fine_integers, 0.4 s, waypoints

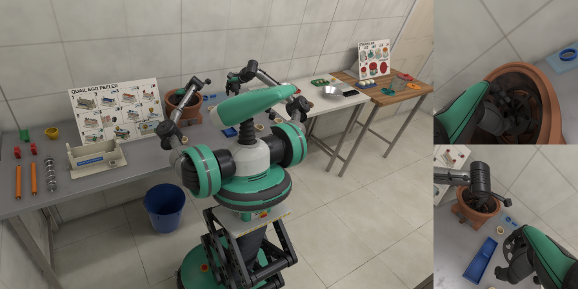R 505 -174 231, 0 0 -100, 100 3 0, 34, tips 15 13 124, 15 81 125, 7 43 74, -10 40 66, -22 39 60. L 717 1 99, 7 2 -100, -96 -25 -7, 30, tips 15 -24 124, 23 -70 126, 6 -69 125, -10 -41 62, -22 -40 56. Base. Camera -533 532 920, 66 -41 -63, -47 -88 9
50480,-17446,23140,-21825,-22580,-49,3415,1479,1282,12407,1472,8053,12538,667,4342,7374,-996,3996,6588,-2151,3908,5956,71734,90,9915,-24398,18793,-640,2990,1458,-2449,12441,2347,-6978,12559,607,-6901,12501,-1030,-4065,6245,-2165,-3957,5648,0,0,0

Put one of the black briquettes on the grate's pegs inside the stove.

51137,-19261,22107,-21895,-22474,2,3439,1490,1256,12406,1476,8097,12540,666,4343,7384,-998,3999,6603,-2110,3926,5846,71795,302,11615,-24398,18792,-640,3033,1465,-2406,12444,2351,-6883,12562,631,-6924,12499,-1027,-3981,6560,-2167,-3921,5827,-10,12,1
